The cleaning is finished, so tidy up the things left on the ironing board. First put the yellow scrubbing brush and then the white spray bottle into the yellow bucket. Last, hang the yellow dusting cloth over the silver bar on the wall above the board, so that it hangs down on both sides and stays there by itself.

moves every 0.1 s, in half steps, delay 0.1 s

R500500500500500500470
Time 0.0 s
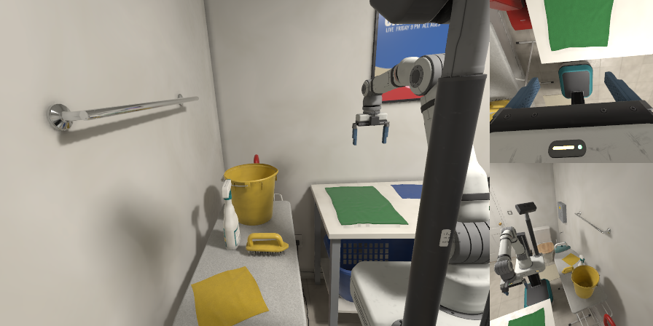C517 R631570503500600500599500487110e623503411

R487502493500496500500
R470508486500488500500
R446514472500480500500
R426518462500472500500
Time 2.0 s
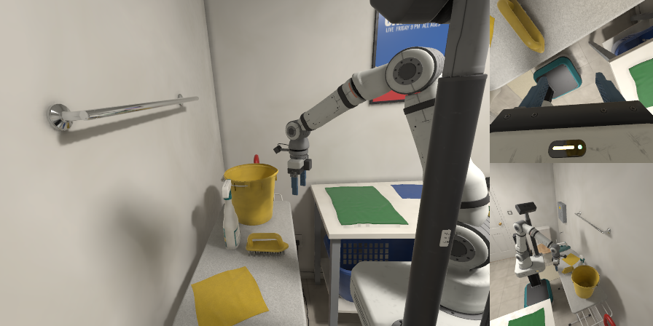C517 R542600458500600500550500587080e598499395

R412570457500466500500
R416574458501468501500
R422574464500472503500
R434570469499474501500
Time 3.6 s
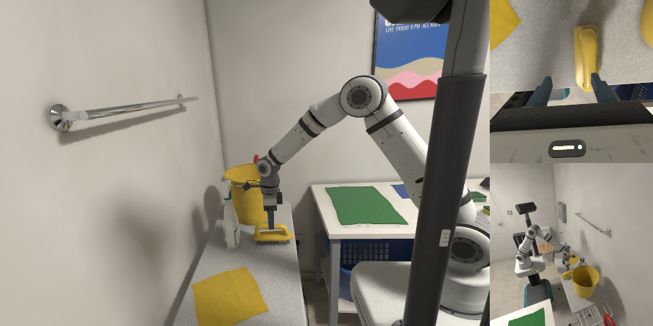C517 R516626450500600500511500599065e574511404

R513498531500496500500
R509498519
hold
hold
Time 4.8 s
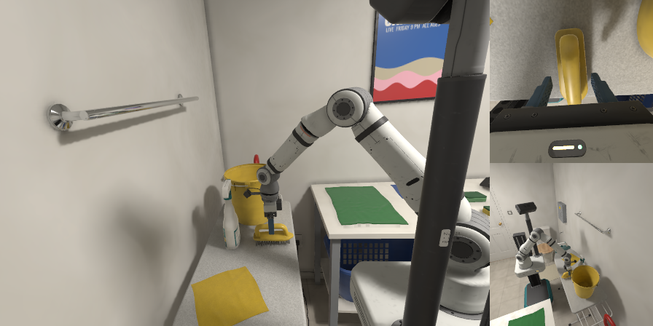C517 R515638458500600500509500600065e569518412

hold
hold
R501500499500500500460
R500500500500500500460
R500500500500500500460
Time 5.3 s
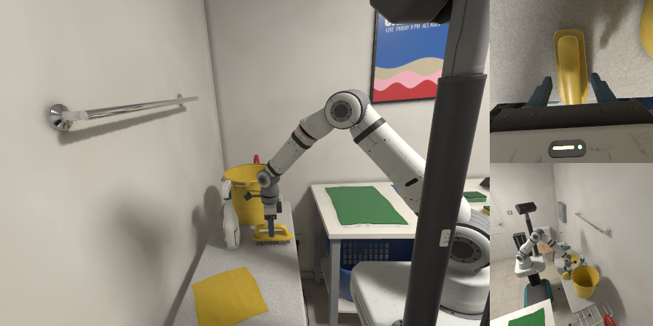C517 R515640458500600500509500600065e568519413

R500500500500500500460
R500500500500500500460
R500498500500500500460
R500498500500500500465
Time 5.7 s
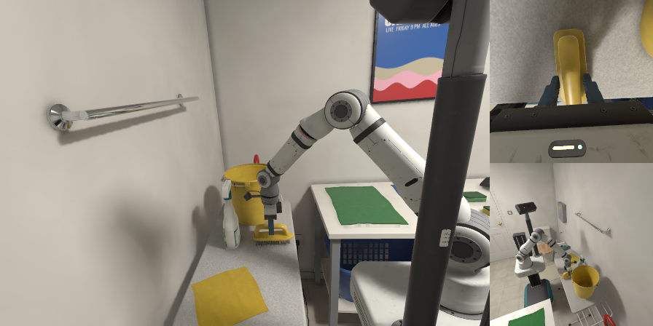C517 R515640458500600500509500600035e568519413

hold
hold
hold
R501478499
R501454499
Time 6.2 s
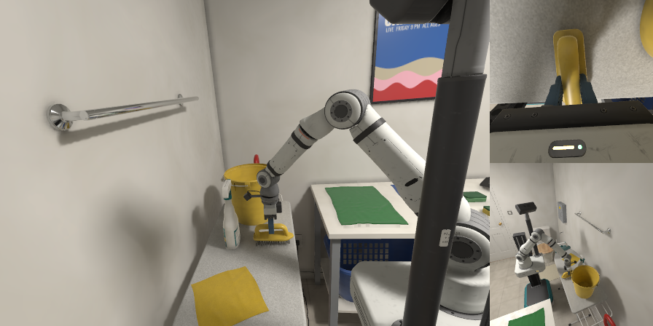C517 R515640458500600500509500600025e568519413

R501428499
R499408499500498500500
R497392500500496500500
R500384500500494500500
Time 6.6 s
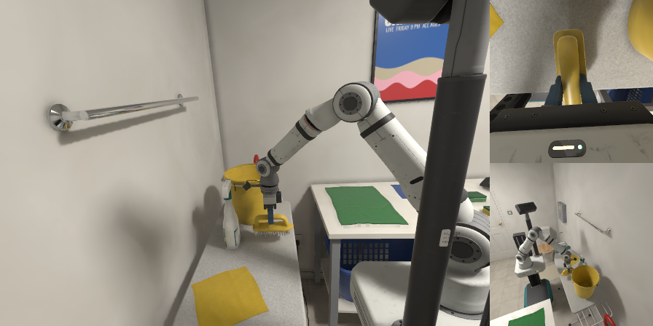C517 R515627458500600500509500600025e573514409

R501382501500494500500
R500384500500494500500
R499384501500492500500
R497384506500490500500
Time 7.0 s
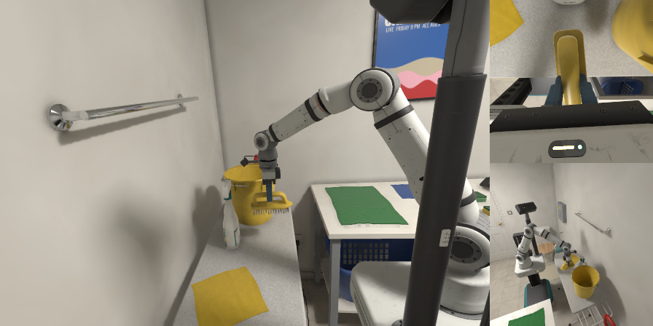C517 R515602458500600500504500600025e581507402

R494390524503484500500
R488400546504478501500
R476424573509472502500
R469450596512466505500
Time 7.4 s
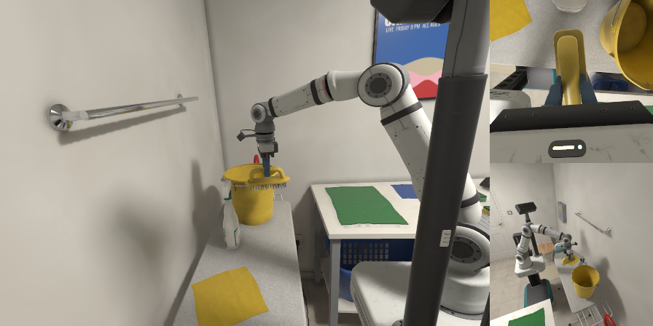C517 R514578463499600502493498600025e583506401

R466476610514462505500
R465492615514460505500
R464500613516460506500
R462504612516460506500
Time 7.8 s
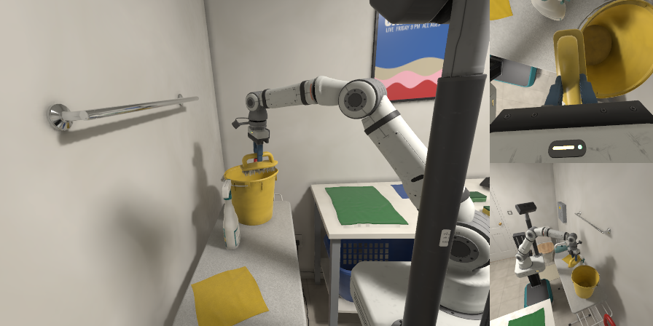C517 R507571485494599509466489594025e576515413

R466504605514464505500
R470504592513470507500
R477502569512476505500
R485500546507484504500
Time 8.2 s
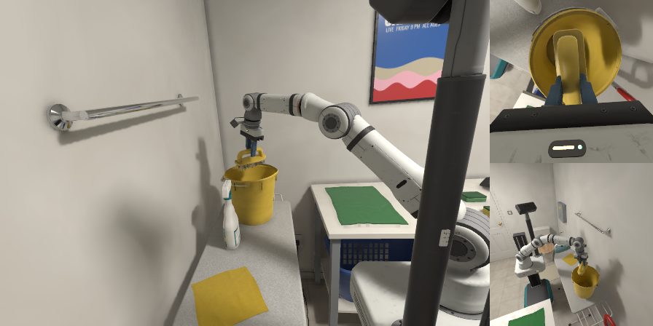C517 R500572507487598516444479580025e568531428

R491500524504492501500
hold
hold
R500496497
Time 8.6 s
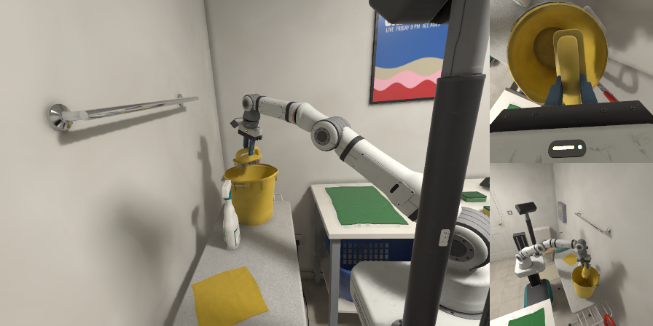C517 R498572514485597518438476575025e565540434

hold
R500502500
R499520501499500499500
R496542502497500497500
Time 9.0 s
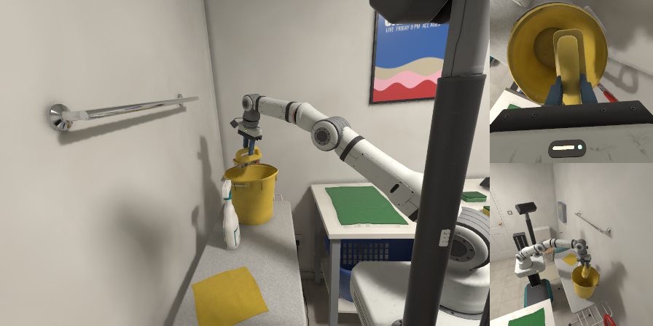C517 R498572514485597519438476575025e565540434

R493572505493500496500
R492592506491500495500
R493604507491500492500
R495608506491500492500
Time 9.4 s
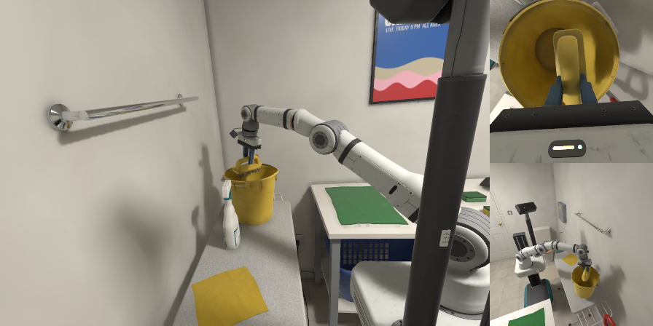C517 R496586515487598514437481576025e563544436

R496608504493500493500
R497606503493500493500
R497604503491500492500
R494604503493500493500
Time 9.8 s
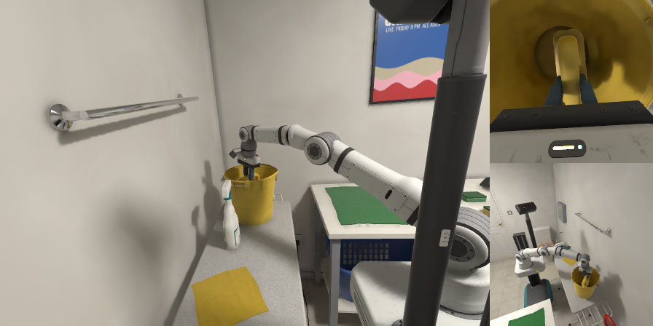C517 R496610516493599508437489577025e560554440

R497594503494500495500
R499578501496500496500
R500560500
R500546500
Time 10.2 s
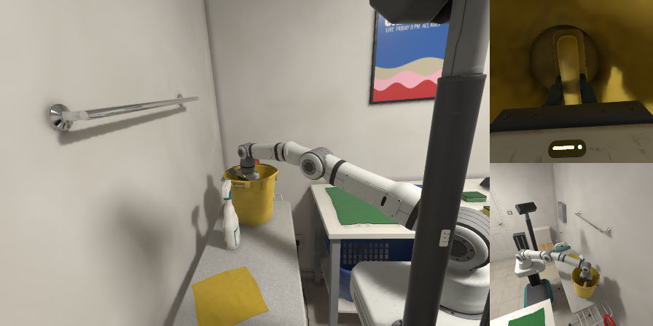C517 R495630516498600503436496577025e556568444

R500532500
R500528500
R500518500
hold
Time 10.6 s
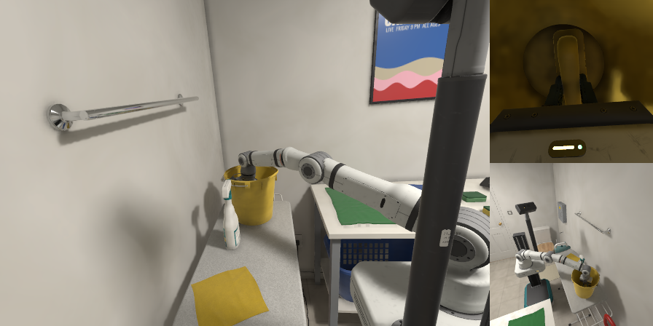C517 R495639516498600503436496577025e556571444

hold
R500500500500500500530
hold
hold
hold
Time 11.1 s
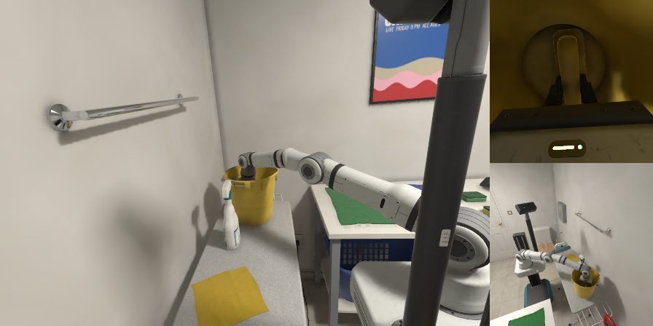C517 R495639516498600503436497577027e556571444

hold
hold
hold
hold
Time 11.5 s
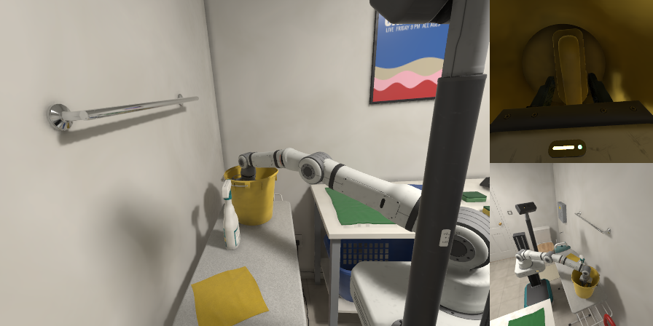C517 R495639516498600503436496577055e556571444

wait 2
R500480500501500501500
R500456500504500504500
R501428499506500505500
R501408499507500507500
R501394499509500508500
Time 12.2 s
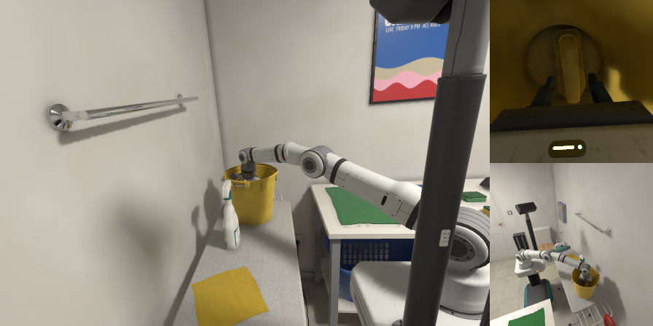C517 R495631516495600505436493577055e557563443

R501386499510500509500
R501382499510500509500
R500382500510500509500
R500384500510500507500
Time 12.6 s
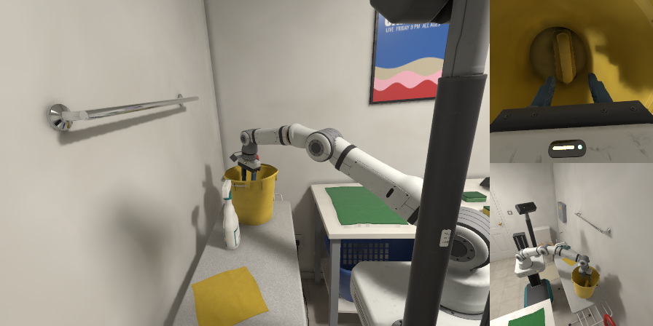C517 R495607516489599513437483576055e561548438

R500384494510498507500
R492392476509492505500
R484402455506484503525
R473434426498474496500
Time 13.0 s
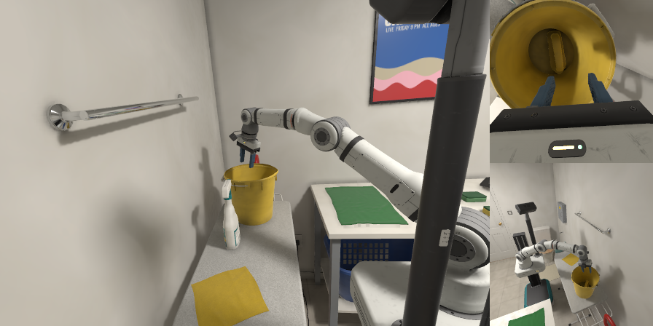C517 R494583514483597520436474573055e564539433

R462470402494466489500
R457498393492462485500
R457510390492460485500
R460514390489460485500
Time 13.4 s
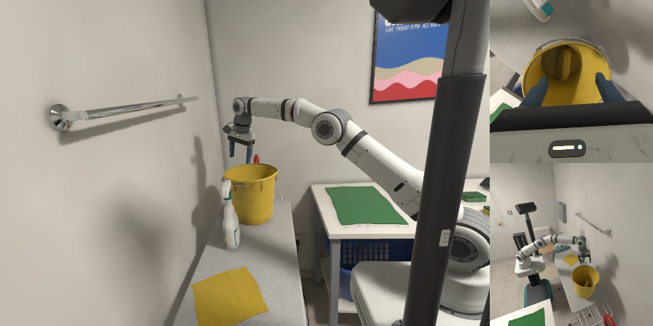C517 R487574496486598513420481557080e562532424

R462516391489460485500
R463516401491464483500
R468512414491470486500
R476508434493476490500
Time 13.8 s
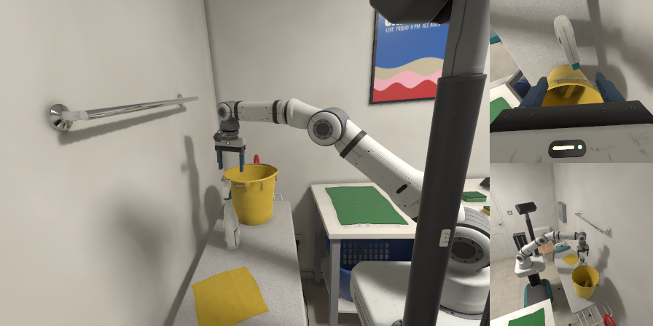C517 R479578473495600504405494532080e556531416

R484506455495484493500
R493502478498492496500
R498500493
hold
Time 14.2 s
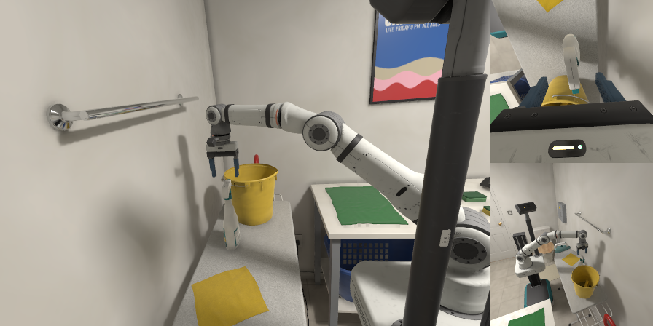C517 R475579463500600500402500520080e552533413

R500500500499500501500
hold
hold
R499518499500494500500
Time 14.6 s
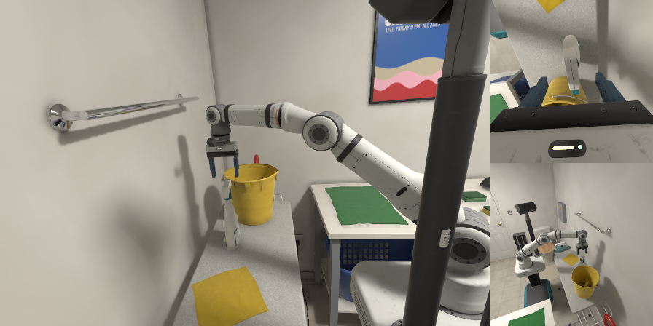C517 R475579463500600500402500520080e552533413

R498538496500490500500
R497552494500490500500
R498554496500492500500
R499550499
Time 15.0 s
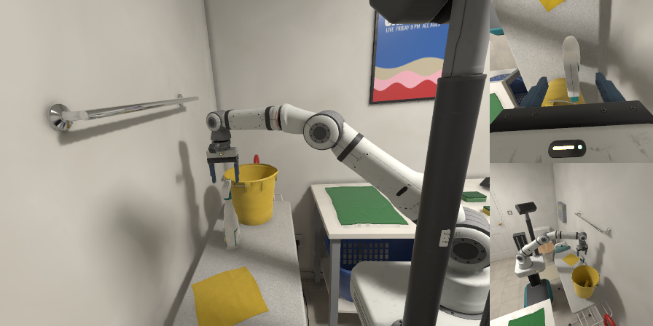C517 R474586462500600500401500514080e553532412

R499540499501498501500
R500522500
R501506499
hold
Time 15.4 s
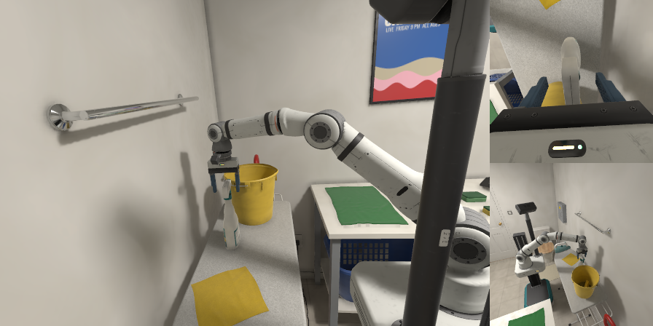C517 R474594462500600500401500512080e553531412

R500500500500500500460
R500500500500500500460
R500500500500500500460
R500500500499500499460
